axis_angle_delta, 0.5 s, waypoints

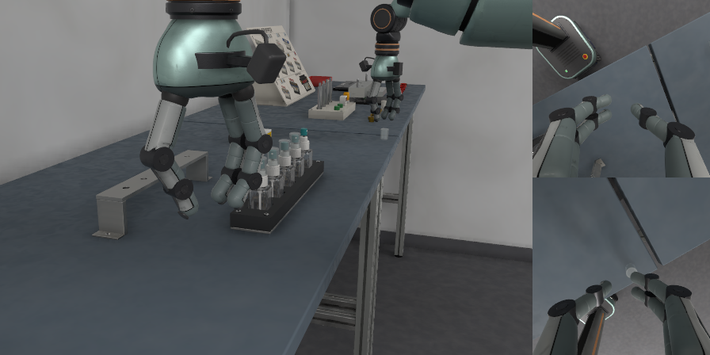R 263 -671 918, 0 1 -100, -61 -79 -1, 26, tips 0 -22 146, 12 21 147, -12 21 147. L 421 332 1013, 0 0 -100, 60 80 0, 26, tips 0 22 146, 12 -21 146, -12 -21 147. Base. Camera 283 778 1164, 18 -94 -28, -98 -19 0

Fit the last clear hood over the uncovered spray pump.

right position: -0.5 -1.4 -1.2; rotation: -0.94 0.17 0.30 0.6; gripper: 2.6; thumb: 0.0 -0.1 -0.1; index: 0.0 0.1 -0.1; middle: 0.0 0.0 -0.1
left position: 0.0 0.0 0.0; gripper: 2.6; thumb: 0.0 0.1 0.0; index: 0.0 0.0 0.0; middle: 0.0 -0.1 0.0
base: 0.0 0.0 0.0
